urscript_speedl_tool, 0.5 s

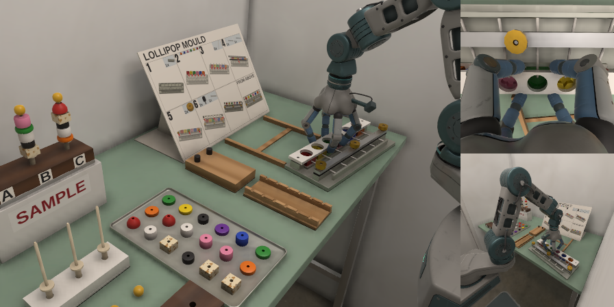R 294 539 977, 0 100 0, -100 0 1, 62, tips 0 -40 157, 40 0 157, 0 41 157, -40 0 157. Base. Camera 1434, 2 52 85, 100 -4 0

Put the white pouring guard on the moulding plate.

speedl(in_tool([0.000, -0.002, 0.007, 0.00, 0.00, 0.00]), a=5)
rq_move(180)
set_thumb([0.000, 0.000, 0.000])
set_index([0.000, -0.002, 0.002])
set_middle([0.000, 0.000, 0.000])
set_ring([0.000, -0.002, 0.001])
set_base([0.000, 0.000, 0.000])
